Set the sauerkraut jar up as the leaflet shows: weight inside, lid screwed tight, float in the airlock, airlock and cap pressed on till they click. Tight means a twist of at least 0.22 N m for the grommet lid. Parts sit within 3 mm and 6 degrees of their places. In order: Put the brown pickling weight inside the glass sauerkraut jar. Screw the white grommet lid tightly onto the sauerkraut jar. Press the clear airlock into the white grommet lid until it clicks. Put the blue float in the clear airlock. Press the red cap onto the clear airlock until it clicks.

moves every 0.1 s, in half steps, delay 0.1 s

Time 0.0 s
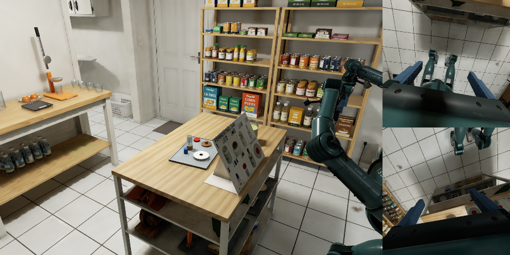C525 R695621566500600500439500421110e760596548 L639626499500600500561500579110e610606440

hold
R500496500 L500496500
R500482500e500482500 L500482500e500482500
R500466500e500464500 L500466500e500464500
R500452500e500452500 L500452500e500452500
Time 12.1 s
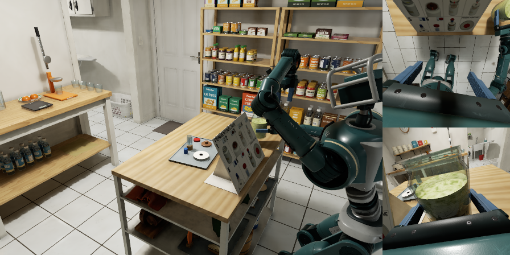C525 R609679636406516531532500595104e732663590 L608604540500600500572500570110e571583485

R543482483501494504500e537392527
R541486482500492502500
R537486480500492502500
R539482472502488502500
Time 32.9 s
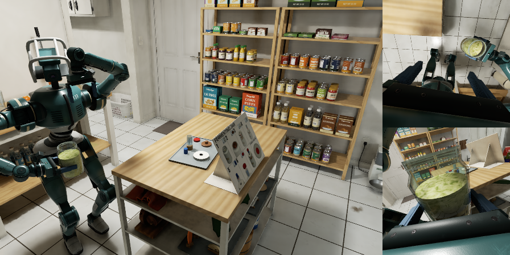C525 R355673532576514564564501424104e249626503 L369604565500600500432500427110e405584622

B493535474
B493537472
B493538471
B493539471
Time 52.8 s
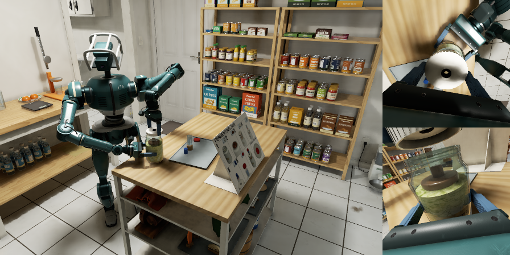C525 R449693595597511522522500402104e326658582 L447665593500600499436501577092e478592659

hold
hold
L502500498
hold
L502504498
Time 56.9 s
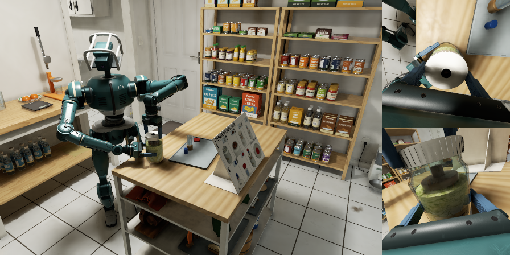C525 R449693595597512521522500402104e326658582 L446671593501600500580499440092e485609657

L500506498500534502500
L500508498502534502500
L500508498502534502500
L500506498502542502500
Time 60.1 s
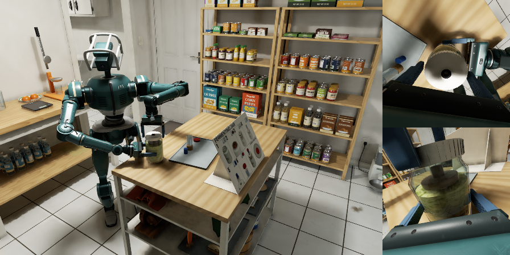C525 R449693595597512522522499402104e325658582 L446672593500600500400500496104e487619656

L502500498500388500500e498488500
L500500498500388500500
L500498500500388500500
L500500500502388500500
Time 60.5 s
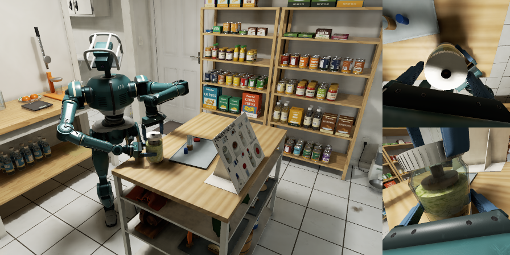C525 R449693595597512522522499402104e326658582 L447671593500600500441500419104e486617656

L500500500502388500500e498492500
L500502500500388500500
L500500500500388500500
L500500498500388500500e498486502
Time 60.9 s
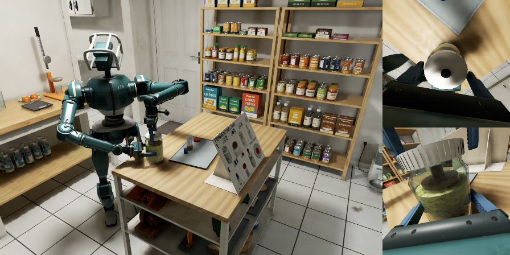C525 R449693595597512522522499402104e326658582 L446671593500600500517500401104e486616656

L500500498500388500500
L502500500500388500500
L500502500500388500500
L500502500500394500500
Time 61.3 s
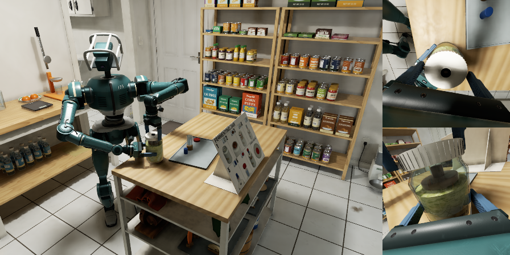C525 R449693595597512522522499402104e325658581 L447671593500600500577500436104e486614656

L500500500500432500500
L500500500500472500500
hold
L500500498500500500460
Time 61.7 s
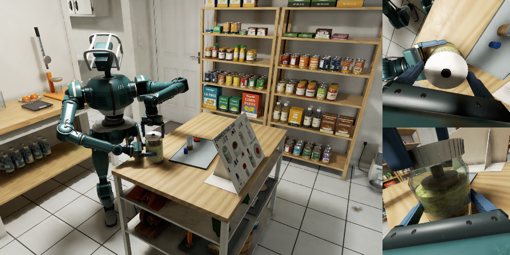C525 R449693595597512522522499402104e325658581 L446671593500600500598500482104e486613656

L502500500500502500460
L500500500500502500460
L502500500500500500460
L502500500500500500490
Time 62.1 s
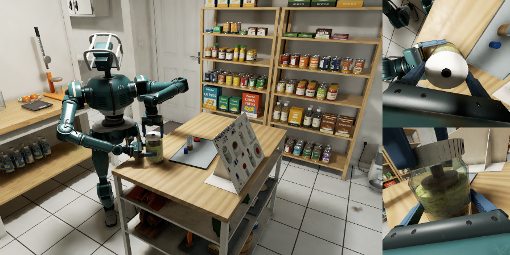C525 R449693595597512522522499402104e325658581 L446671593500600500598500481093e486613656

L502500500500500500490
L502500500500500500490
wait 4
L502502500500544500500
L502502500500586500500e500500500
L502502500500608500500
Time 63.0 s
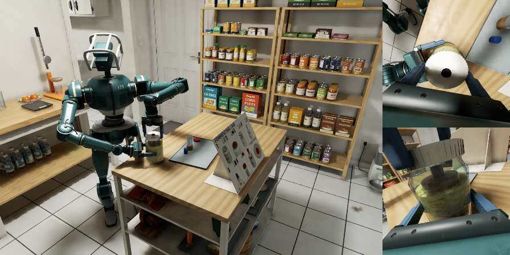C525 R449693595597512522522499402104e325658581 L446671593500600500589500454093e486614656

L502502500500610500500
L502502500500610500500
L502502498500606500500
L502502498500592500500
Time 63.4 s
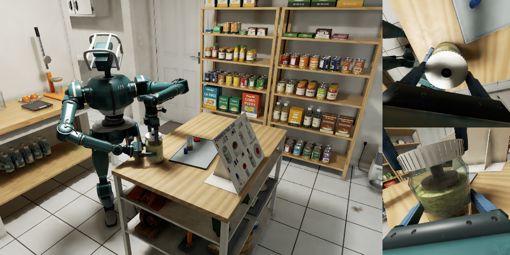C525 R449693595597512522522500402104e325658581 L446672593500600500531500405093e486616656

L502502498500576500500
L502502498500556500500
L502502498500542500500e500498500
L502502498500534500500
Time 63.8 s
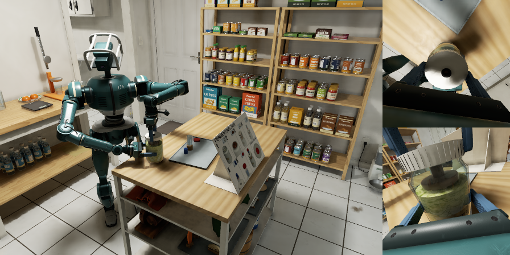C525 R449693595597512522522500402104e326658582 L446672593500600500487500401093e486617656

L502502498500532500500
L502502498500532500500
L503502497500532500500
L503502497500532500500
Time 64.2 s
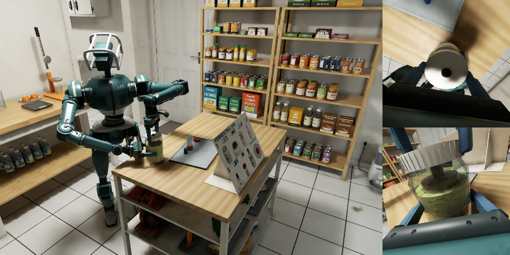C525 R449693595597512521522500402104e326658582 L446672593500600501464500407093e486617656

L503502497500534500500
L503502497498534500500
L503502497498532500500
L503502497500524500500
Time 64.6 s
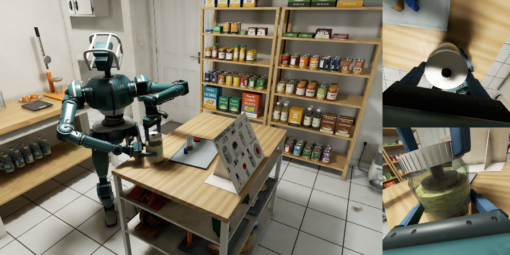C525 R449693595597512521521500402104e325658582 L446672593500600501444500417093e486618656

L503500497500516500500
L503500497500514500500
R500498498500500498500 L500502498500498500500
hold
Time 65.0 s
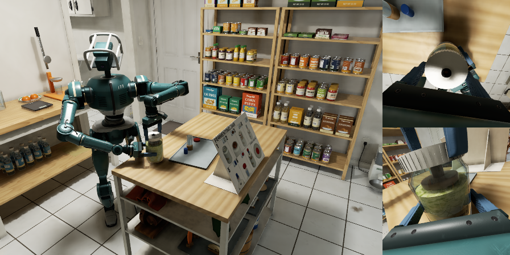C525 R449693595597511521521500402104e325658582 L446672593500600501438501422093e486618656

hold
hold
hold
L500502498500496500515
L500498498
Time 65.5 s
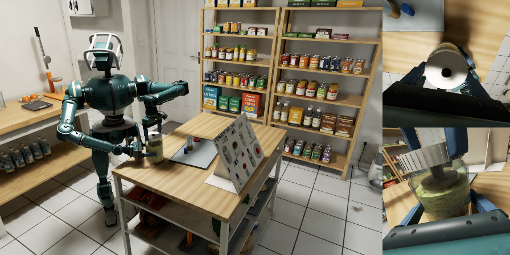C525 R449693594597511522522500402104e325658582 L446672593500600501439501421094e486618656

L500482500
L503462503498498500496
L516448510
L535444518500500500488
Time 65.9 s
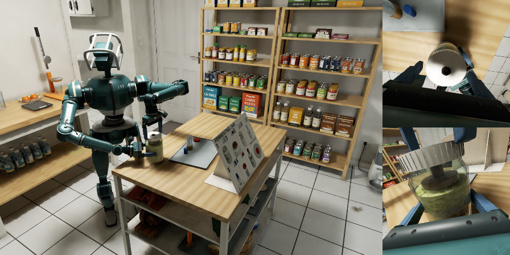C525 R449693594597511521521499402104e325658582 L447667593500600500440500420103e487616657

L563464530
L585490541500500500489
L596508550
L596512550500500500489
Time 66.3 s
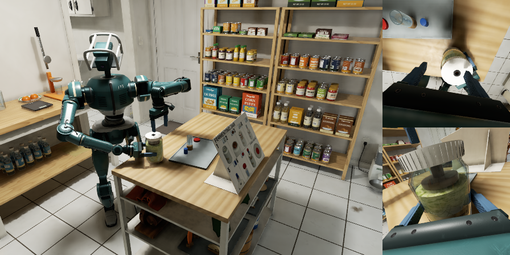C525 R449693594597511521521499402104e325658582 L461661600500600500440500420083e493616670

L596512548e522510575
L596512548500500500491
L594518547
L588530546502500498496
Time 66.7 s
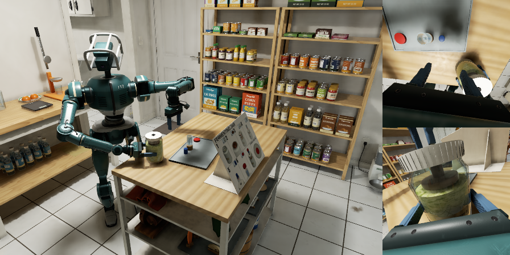C525 R449693594597511521521499402104e325659582 L481664610499600499440499420066e497619685

L575542539
L559550531
L538546521
L522534511
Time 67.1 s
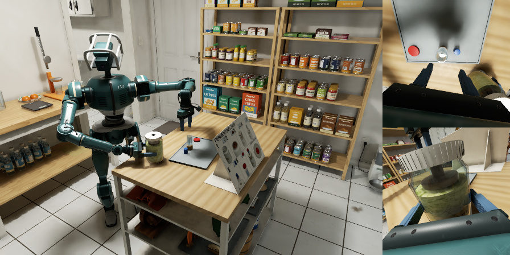C525 R449693594597511521521499402104e325659582 L495673618500600501440500420062e498624692

L509520504
hold
L500500500
hold
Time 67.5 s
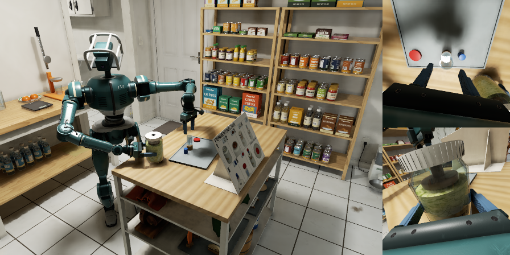C525 R449693594597511521521499402104e325659582 L497676619500600500440500420062e498624693

L500502500
L502520498
L505540497498502500500
L503552497
L502554498
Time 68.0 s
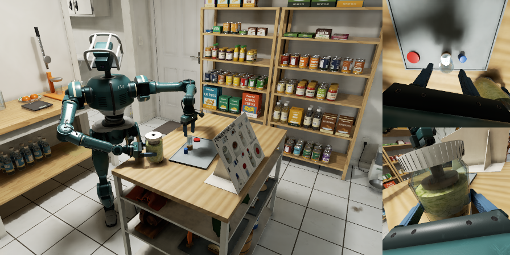C525 R449693594597511521521499402104e325659582 L498683618500600500439500420062e498626693

L500548500
L500540500
L500522500
hold
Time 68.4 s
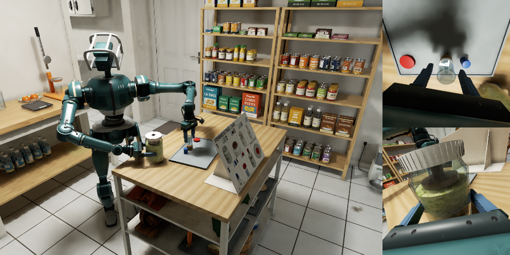C525 R449693594597511521521499402104e325659582 L498691618500600500439500421062e498628693

L500500500
L500500500500500500460
L500500500500500500460
L500500500500500500460
L498500500500500500460
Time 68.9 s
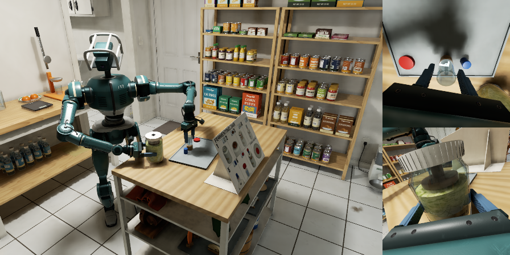C525 R449693594597511521521499402104e325659582 L498691618500600500439500421046e498628693

L500500500500500500460
L500500500500502500490
L500500500500500500490
L500500500500500500490
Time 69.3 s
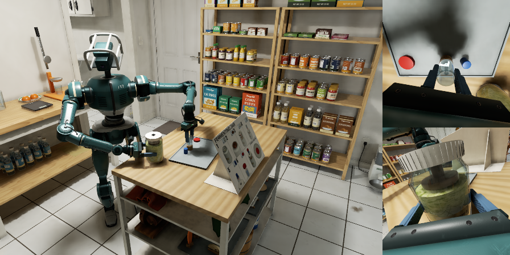C525 R449693594597511521521499402104e325659582 L498691618500600500439500421036e498628693

hold
hold
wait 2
L500480500e500488502
L500458500
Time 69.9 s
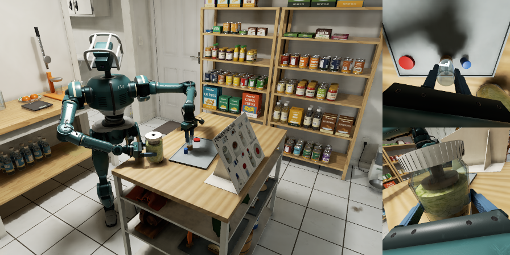C525 R449693594597511521521499402104e325658582 L498691618500600500439500421036e498628693

R500498500 L498430500
L494414499
L485400493
L470396485
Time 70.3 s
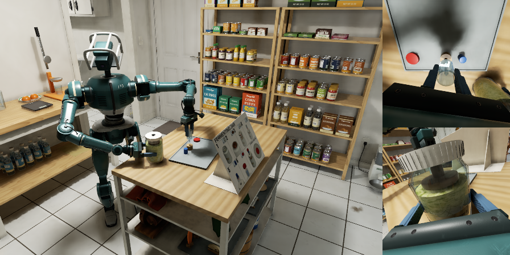C525 R449693594597511521521499402104e325658582 L498679618500600499439500421036e498625693

L452404475
L437416470e491464455
L424428463e487458448
L417438459
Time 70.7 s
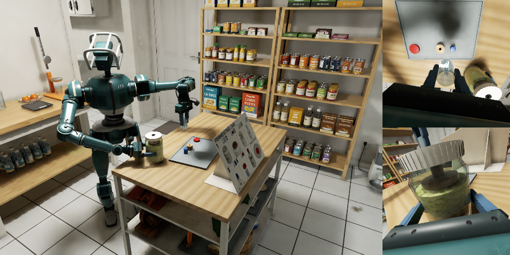C525 R449693594597511521521499402104e325659582 L487657613501600500439500421036e496616684

L409452455
L404464454500500502500
L402480452
L402494452
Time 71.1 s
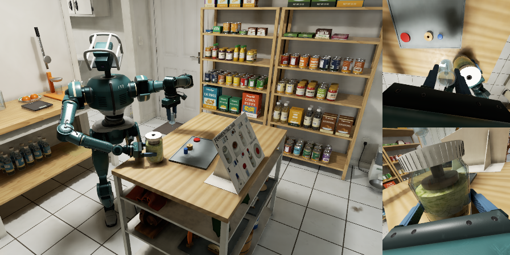C525 R449693594597511521521499402104e325659582 L468647603500600500439500421036e492611670

L409510455
L420520462e471492445
L441520471e478496460
L459514481e484498472
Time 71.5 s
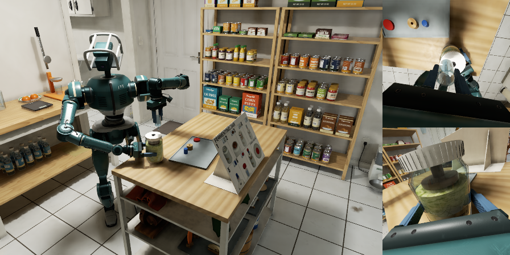C525 R449693594597511521521499402104e325659582 L450650595500600500439500421036e485609658

L479508491
hold
hold
hold
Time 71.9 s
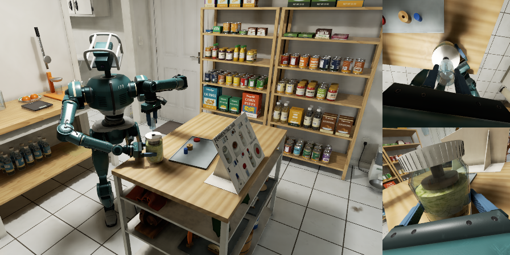C525 R449693594597511521521499402104e325659582 L446651593500600499439500421036e485609656

L500504500
L502512500
L502520500
L502526500
